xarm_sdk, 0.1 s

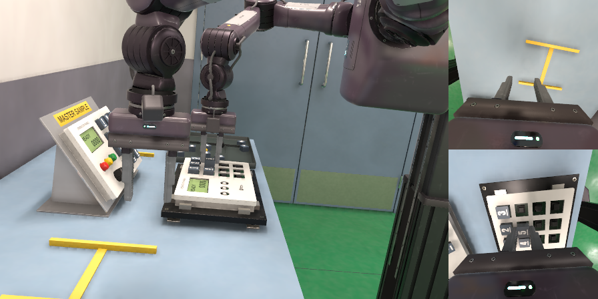R 431 -33 85, 0 0 -100, -98 -18 0, 25. L 445 383 150, 0 0 -100, 97 26 0, 46. Base. Camera 263 893 378, 14 -95 -27, -98 -17 9
right.set_servo_cartesian([431.0, -32.9, 84.8, 179.8, 0.1, -79.9])
right.set_gripper_position(191)
left.set_servo_cartesian([444.7, 383.0, 150.0, -180.0, 0.0, 105.2])
left.set_gripper_position(358)
base.move(0.0, 0.0, 0.0)

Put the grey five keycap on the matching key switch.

right.set_servo_cartesian([430.8, -32.5, 84.2, 180.2, -0.2, -79.9])
right.set_gripper_position(0)
left.set_servo_cartesian([444.8, 383.0, 149.9, -179.9, 0.0, 105.2])
base.move(-0.1, 0.0, 0.0)
